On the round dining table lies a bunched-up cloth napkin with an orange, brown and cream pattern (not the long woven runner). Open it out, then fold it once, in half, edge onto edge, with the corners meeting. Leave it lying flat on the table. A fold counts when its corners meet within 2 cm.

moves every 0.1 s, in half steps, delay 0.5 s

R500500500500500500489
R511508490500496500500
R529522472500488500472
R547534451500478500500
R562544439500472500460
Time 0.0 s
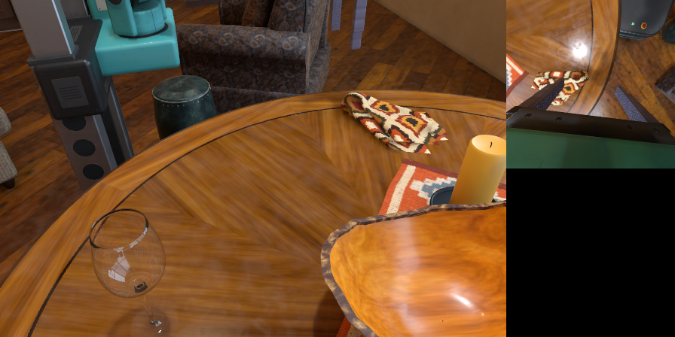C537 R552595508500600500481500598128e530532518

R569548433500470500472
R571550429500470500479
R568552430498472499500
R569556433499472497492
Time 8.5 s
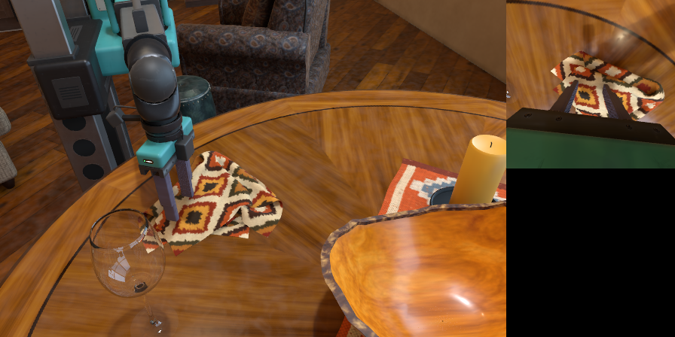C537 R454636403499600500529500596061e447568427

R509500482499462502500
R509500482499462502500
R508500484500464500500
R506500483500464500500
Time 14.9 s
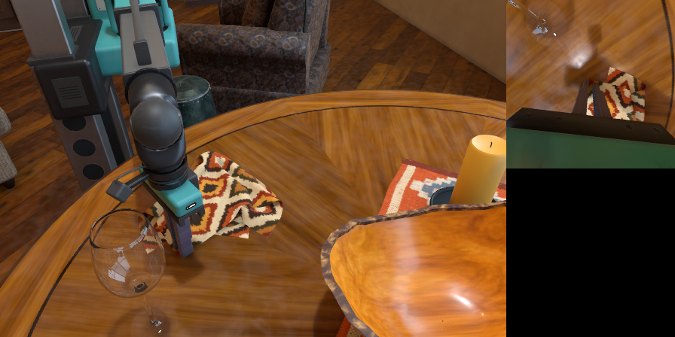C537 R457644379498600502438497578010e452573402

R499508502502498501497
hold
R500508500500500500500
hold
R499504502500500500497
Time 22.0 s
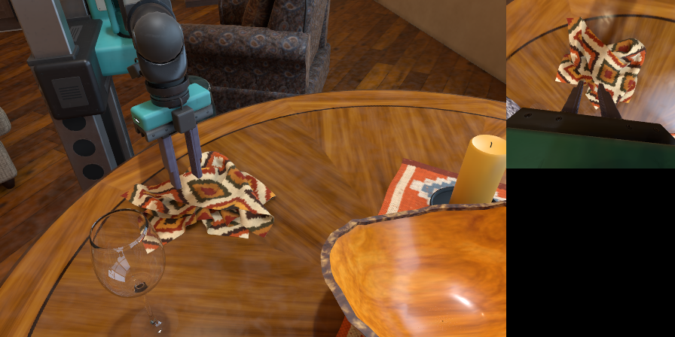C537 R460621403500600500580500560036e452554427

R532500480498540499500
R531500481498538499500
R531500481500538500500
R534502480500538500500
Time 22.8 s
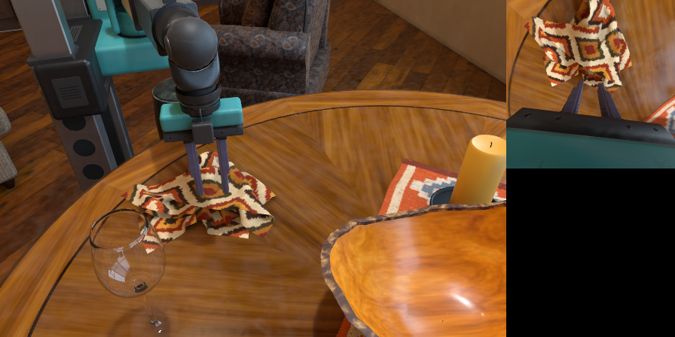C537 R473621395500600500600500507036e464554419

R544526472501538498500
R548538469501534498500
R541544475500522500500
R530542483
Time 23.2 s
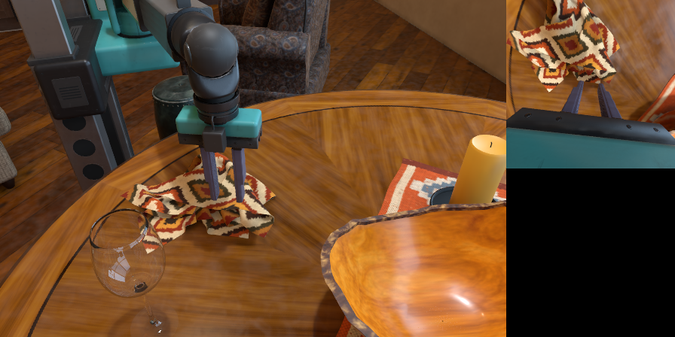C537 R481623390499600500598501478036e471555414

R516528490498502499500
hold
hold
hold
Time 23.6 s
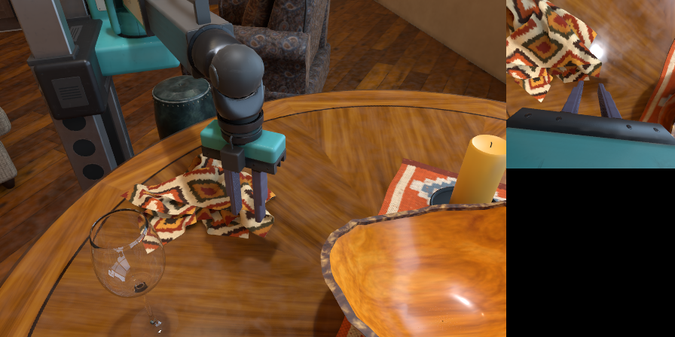C537 R490629385500600501589500454036e479560408

R508514517502500501500
R514528531501500503500
R516536532501500503500
R513536524501500503500
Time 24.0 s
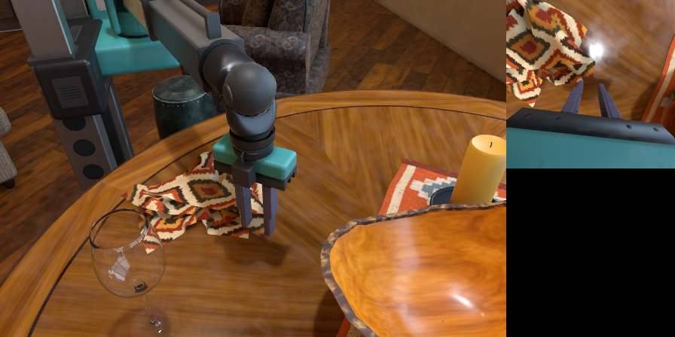C537 R493634383500600500588500452036e483565405

R505532513
R502528505
R500516500
hold
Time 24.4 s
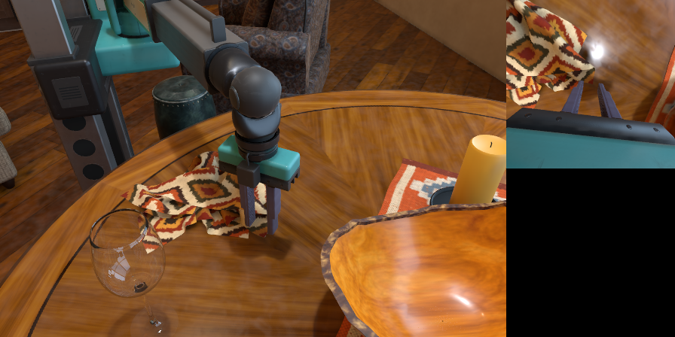C537 R495638387499600501588501452036e484567408

hold
hold
R500508500500500500495
hold
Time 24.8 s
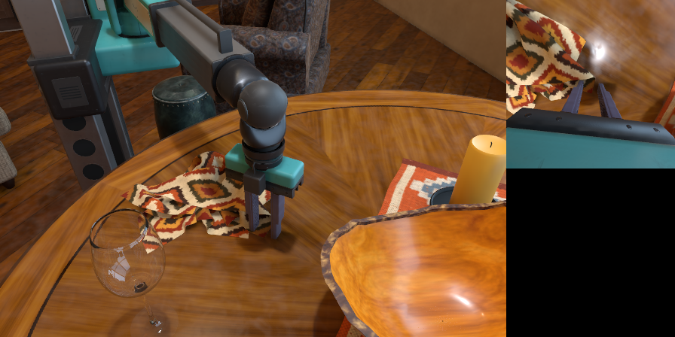C537 R496644389498600501588502452036e486573411

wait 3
R501508498500500500495
hold
R503508499501500498495
hold
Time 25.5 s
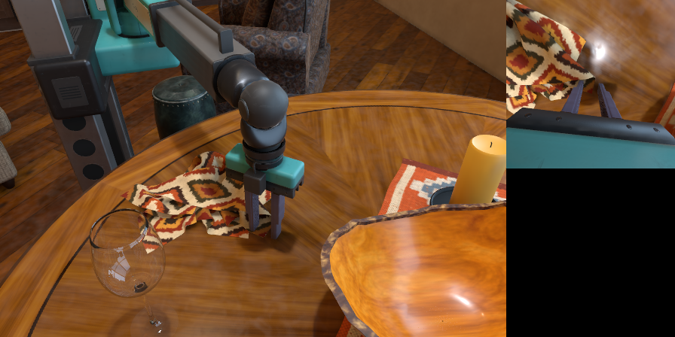C537 R496644389498600501588503452036e486573411

R503508499500500500495
hold
R503508499501500498495
hold
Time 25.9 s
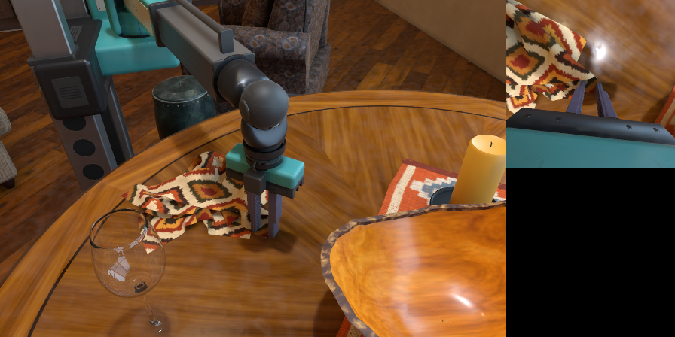C537 R496644389497600501588503452026e487574411

R503508499501500498497
hold
R501508498498498499497
hold
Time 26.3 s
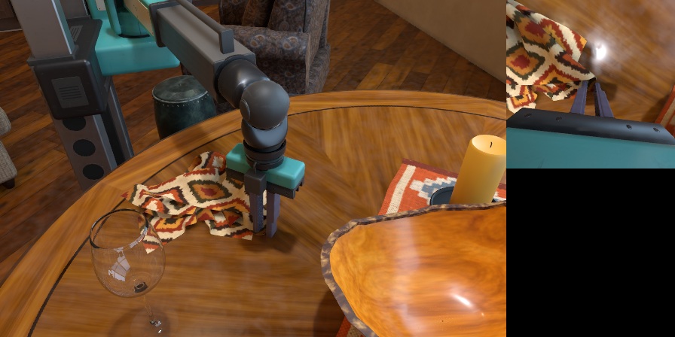C537 R496644389497600501587504452017e487574411

R500508500500500500497
hold
hold
R500508500
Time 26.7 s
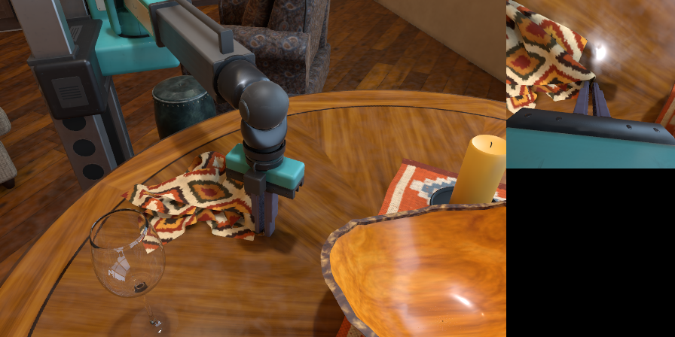C537 R496644389497600502587503452009e487573410

hold
R500508500500500500505
hold
hold
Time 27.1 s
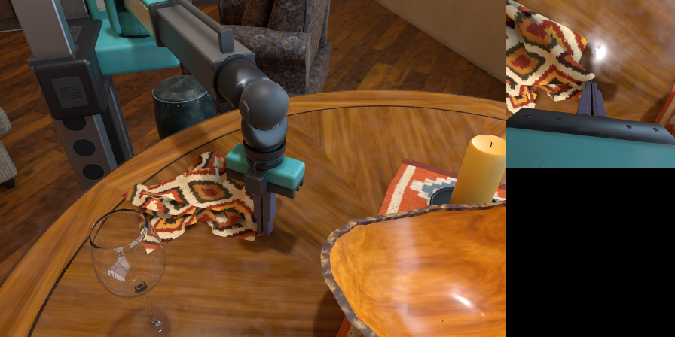C537 R496644389497600501588503452002e487573411

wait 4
R499484511499492497500
R500456524499484497500
R499430539499476497500
R499420548499468497500
R499422553499464497500
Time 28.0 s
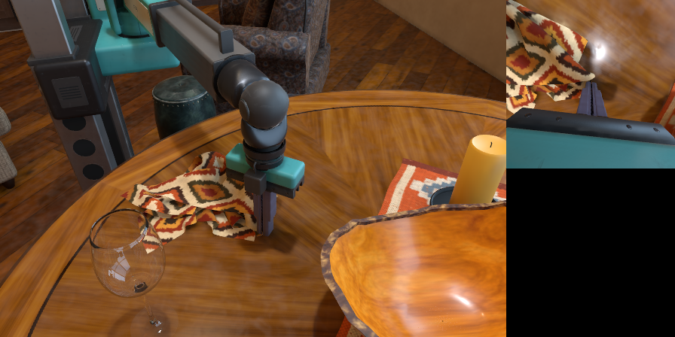C537 R496644389497600501588503452002e487573411

R499426555501462498500
R499432555502462501500
R497436554502464501500
R498444552500464500500
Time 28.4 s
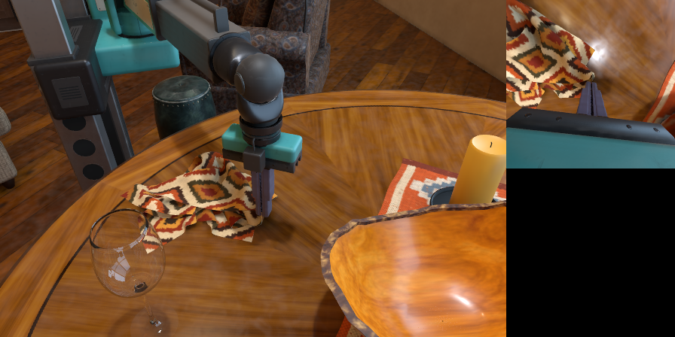C537 R496633395499600500593501464002e485566416

R499456553500464500500
R499468555502464501500
R497476554502462501500
R498480552502462501500
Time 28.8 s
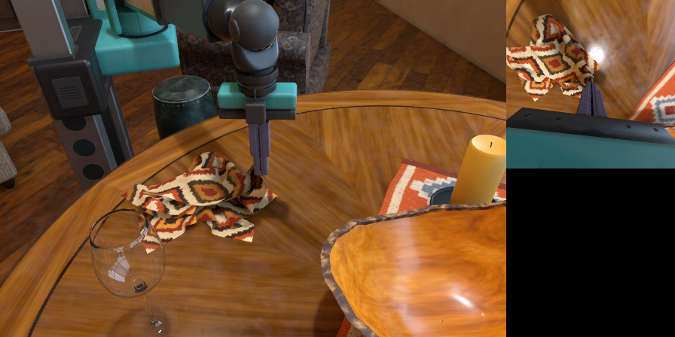C537 R495618407500600500600500491002e484552428

R498486552500464500500
R498494552500464500500
R496498551500464500500
R496498551502464501500
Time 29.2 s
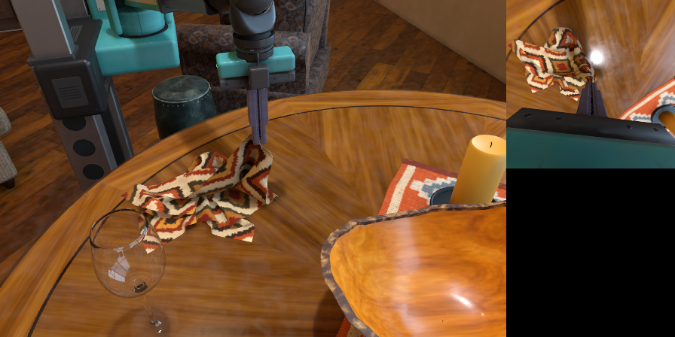C537 R495609418500600500598500518002e483544439

R497498554502462501500
R497500554502462501500
R496500551500464500500
R496500551500464500500
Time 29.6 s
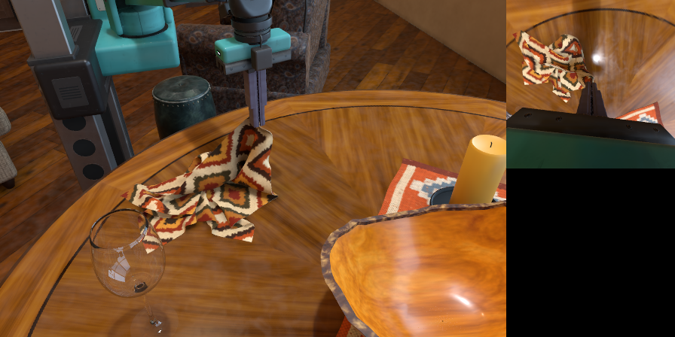C537 R494606429500600500590500544002e481541449

R496500551500464500500
R496500551502464501500
R496500551502462501500
R496500551503462499500
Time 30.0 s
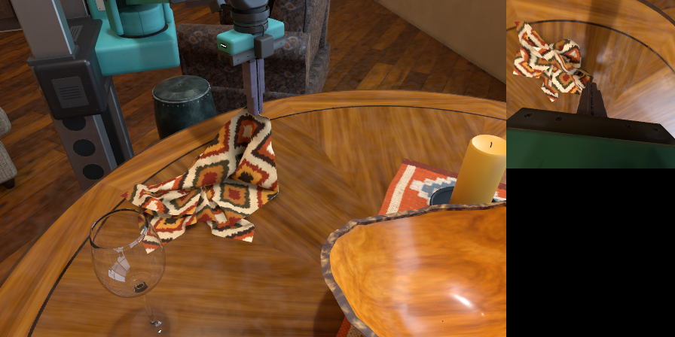C537 R493606441500600500574500567002e480542460

R496500551501464498500
R494502550500464500500
R494506550501464503500
R494510550503464504500
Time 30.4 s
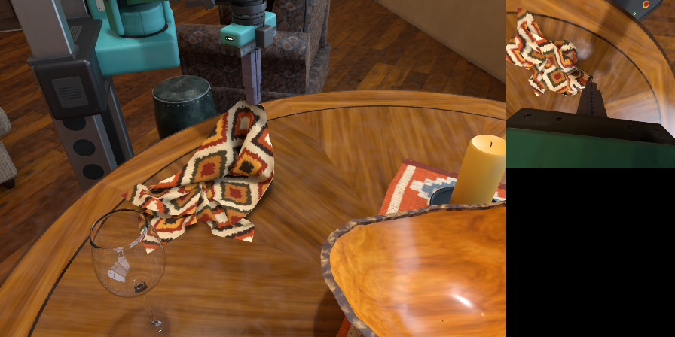C537 R492606451500600500553500585002e479542470

R495514548505464503500
R495520548505464503500
R495524548507464503500
R495530548508464506500
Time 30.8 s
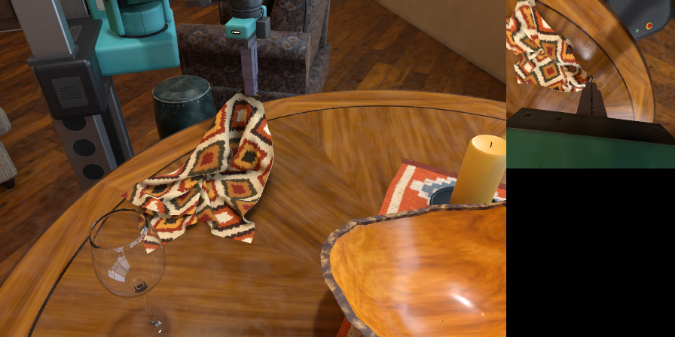C537 R491607462500600500528500596002e477542480

R493536548510464507500
R494542546513466506500
R494546546513466506500
R495550544513466506500
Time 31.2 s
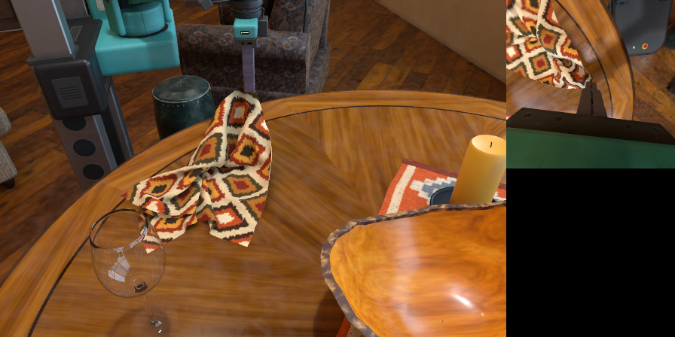C537 R490610473497600503502497600002e476545489

R495552544514466507500
R493554543517468506500
R493556543515470505500
R493552539514472504500
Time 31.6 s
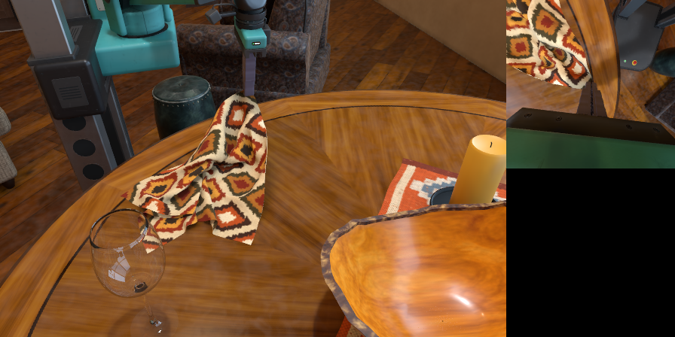C537 R489618483491599509476489596002e478552494

R495544529511478505500
R498526514507488503500
hold
hold
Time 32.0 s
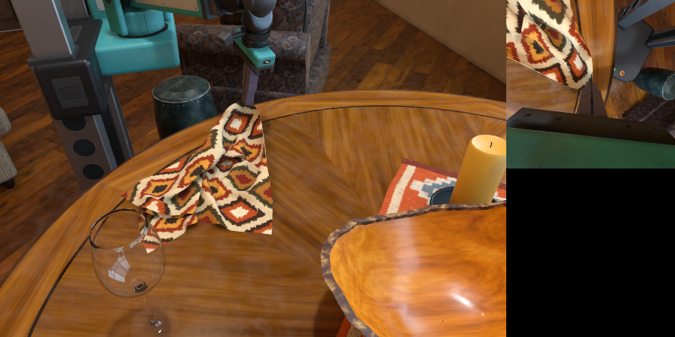C537 R487630492484597517454477586002e481562498

hold
R502500501
hold
hold
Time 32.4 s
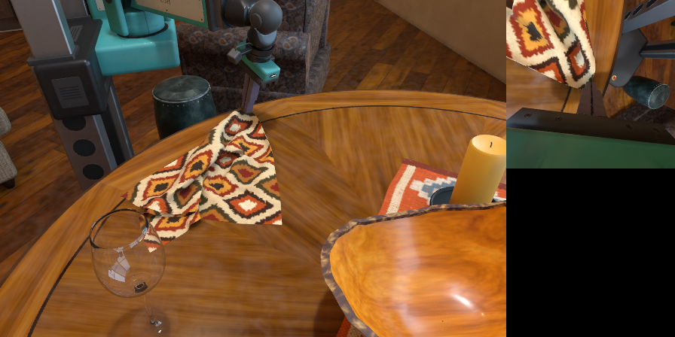C537 R486638497478595521444470577002e483571500

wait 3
R499508502
R501516503498500499534
hold
R500504500
hold
hold
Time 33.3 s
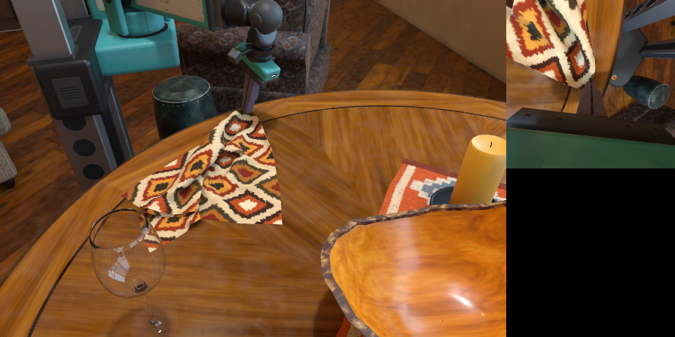C537 R486638497478595521444471578002e484571500

hold
R500496500
R501472498
R503446493500502500500
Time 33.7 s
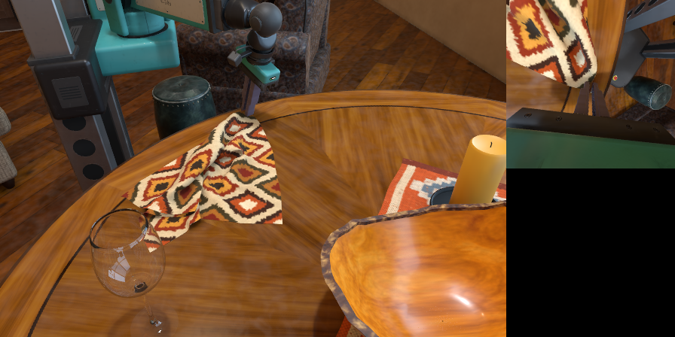C537 R486640498479596520444471578019e483573501

R507428470498506499500
R511428443494512499500
R517448417492518498500
R521474399490520498500
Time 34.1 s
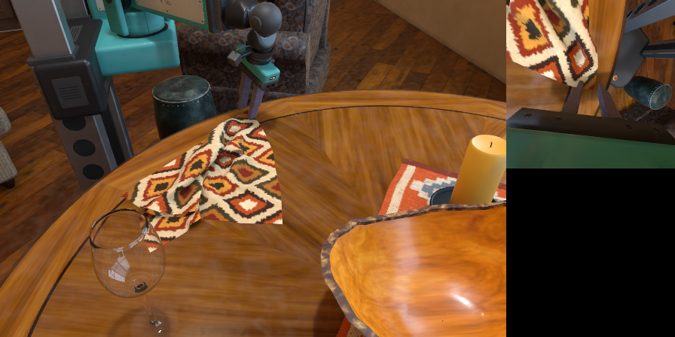C537 R486639498479596520444471578036e483572501

R523490391490522498500
R523496389488524497500
R523500389488524497500
R523502389488522497500
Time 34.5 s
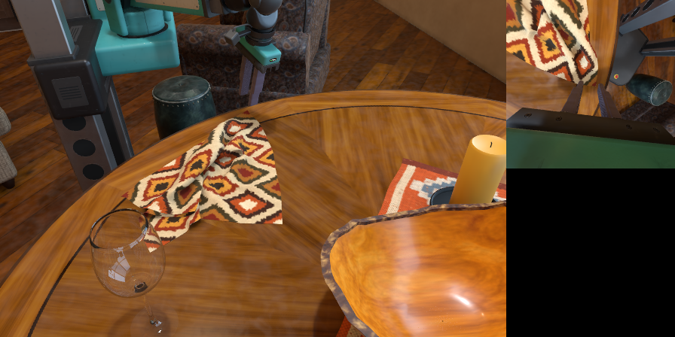C537 R488625489481596518449474582036e484561496

R523500389489522495500
R523500391489524495500
R523500391489524495500
R523500389489524495500
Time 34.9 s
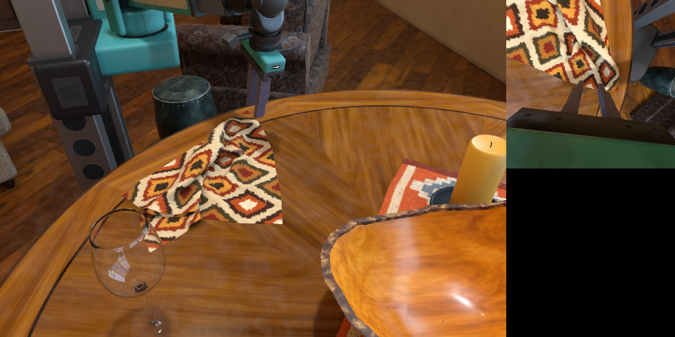C537 R493622466486598514463481591036e487557478

R523500389490522493500
R523500391490522493500
R523504391490522493500
R522512393492522494500
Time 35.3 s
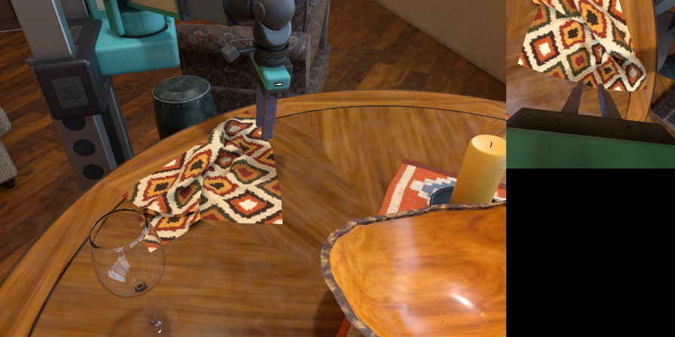C537 R498623443491599509479489597036e490556459

R521528399494518495500
R520542410494514495500
R515546434
R511540459498504499500
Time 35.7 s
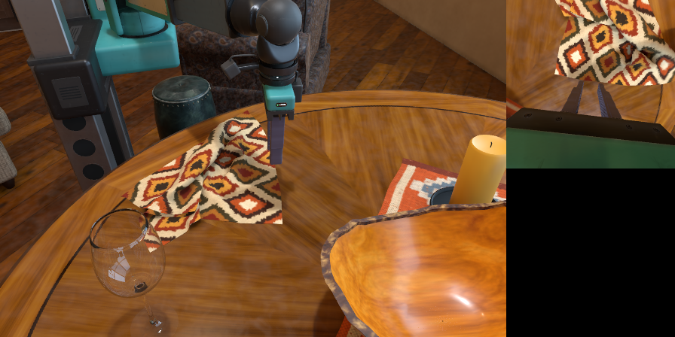C537 R503623419496600504496496600036e492555440

R505524480
R501508494
hold
hold
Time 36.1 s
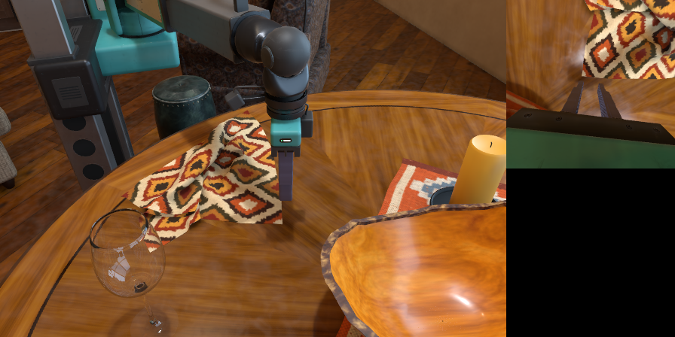C537 R507629399500600501508499600036e494560422

R481514502
R465528503503498499500
R463536503
R472538502504500500500
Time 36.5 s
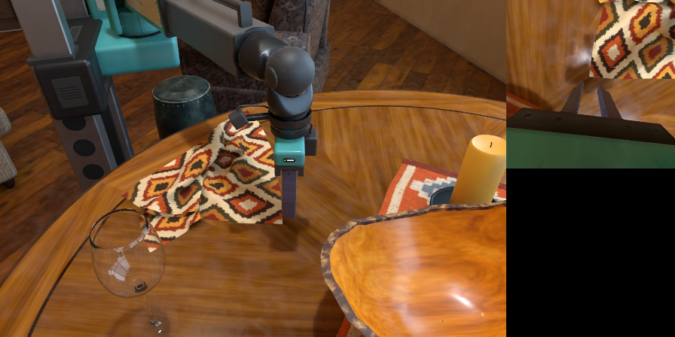C537 R508634395500600500509500600036e496565416

R486534502
R493528501
R498516499
R500506500
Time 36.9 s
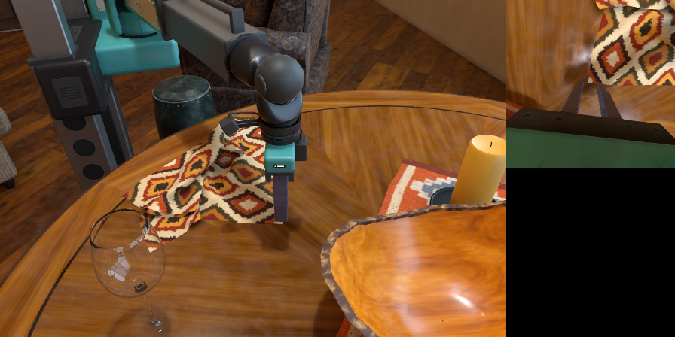C537 R503638395501600501508499600036e492567417

hold
hold
hold
R500506500500500500495
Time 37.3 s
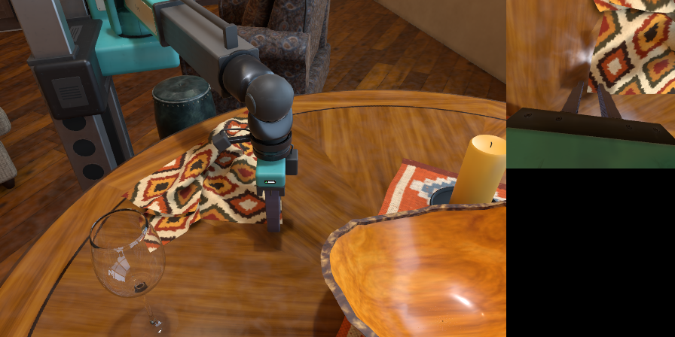C537 R500644396501600503508497600036e488573416

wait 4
R501506498500500500495
hold
R501506498500500500495
hold
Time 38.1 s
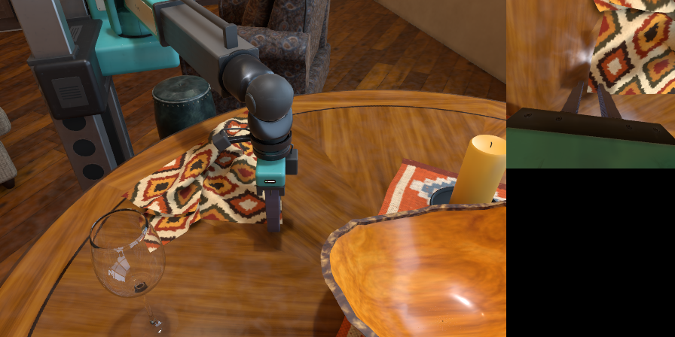C537 R500644396501600502508498600034e488573416

R500506500497500501495
hold
R501506498500500500495
hold
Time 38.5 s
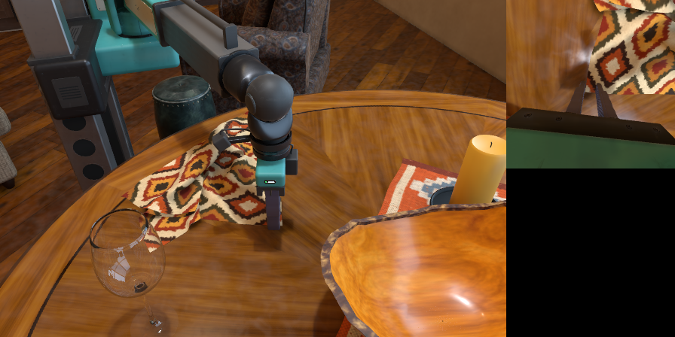C537 R500644396501600503508497600021e488573416

R499508497500500500497
hold
R501508498499500502497
hold
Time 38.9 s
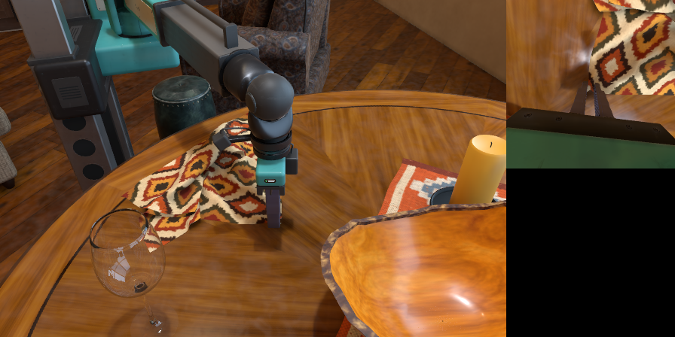C537 R500644396500600502508498600012e489573416

R500508500500500500497
hold
hold
hold
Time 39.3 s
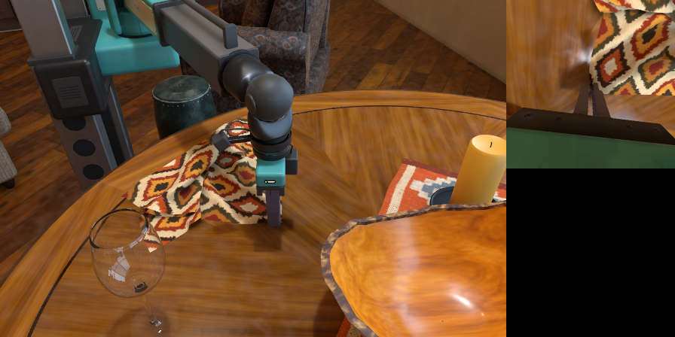C537 R500644396501600503508497600003e488573416

hold
R511484505497496501505
R524458509496492500500
R541430517496484500500
R555422524497478501500
R571436531497472501500
